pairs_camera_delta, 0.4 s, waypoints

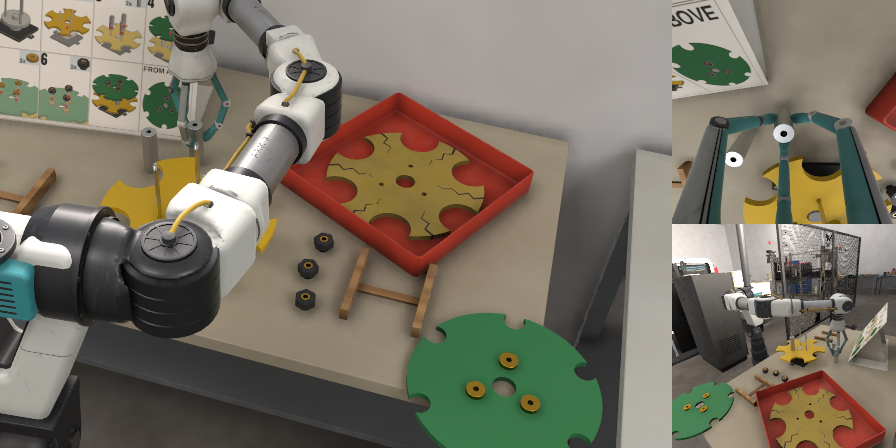R -262 -163 1719, -7 73 68, 71 52 -48, 21, tips 0 -17 198, 14 9 198, -15 9 199. Base. Camera 1140, 7 -73 -68

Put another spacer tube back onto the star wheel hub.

position x=+21 y=-43 z=-158 rotation rx=-0.1 ry=+0.5 rz=+0.3 grip=-15 thumb thumb_x=+0 thumb_y=+13 thumb_z=-4 index index_x=-17 index_y=-11 index_z=-7 middle middle_x=+17 middle_y=-10 middle_z=-7 | base forward=+0 left=+0 turn_left=+0.0
